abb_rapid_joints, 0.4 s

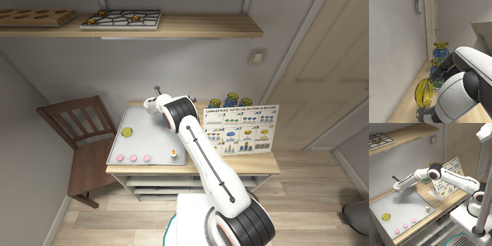R joints -30 66 65 -101 96 144, 803 129 109, 64 -36 -68, -16 -93 35, 45, tips 21 20 177, 21 111 178, 9 63 89, -15 61 79, -31 59 72. Torso joints 586. Base. Head 0 50. Camera 19 158 828, 64 0 -77, 0 -100 0
MoveAbsJ [-30.3,65.7,64.9,-101.5,96.4,143.8], vmax, fine, tool0;
g_MoveTo 45.4;
Set_thumb [20.5,20.5,176.6];
Set_index [20.9,111.0,178.4];
Set_middle [8.8,63.4,89.2];
Set_ring [-14.7,61.0,79.2];
Set_little [-31.4,59.4,71.9];
Set_torso [586.4];
Set_base [0.0,0.0,0.0];
Set_head [-0.1,50.5];

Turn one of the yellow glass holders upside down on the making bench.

MoveAbsJ [-28.9,68.0,60.6,-97.0,103.6,150.4], vmax, fine, tool0;
g_MoveTo 30.4;
Set_thumb [21.6,33.9,175.4];
Set_index [22.1,98.2,177.2];
Set_middle [8.8,63.5,89.3];
Set_ring [-14.2,60.6,79.5];
Set_little [-31.3,59.4,71.9];
Set_base [0.1,0.0,0.0];
